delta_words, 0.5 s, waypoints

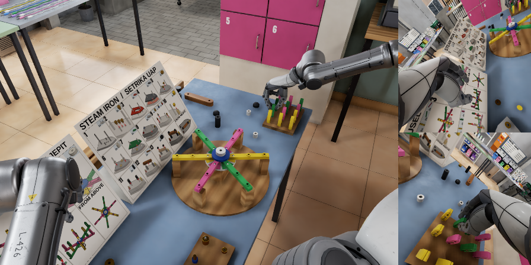R 281 737 1006, 0 100 0, -88 0 48, 10, tips 16 36 134, 26 61 136, 7 63 136, -11 44 71. L -288 560 405, 0 100 0, 7 0 -100, 32, tips 15 -27 134, 25 -75 135, 7 -75 135, -11 -44 71. Base. Camera 804, -1 66 76, 100 2 0

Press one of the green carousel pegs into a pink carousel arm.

R right 0 close 10t503527489i496487495m499488494r500500497 L right 0 tipaway 0 close 1t500501500i500501500m500500500r500500500 B500500500
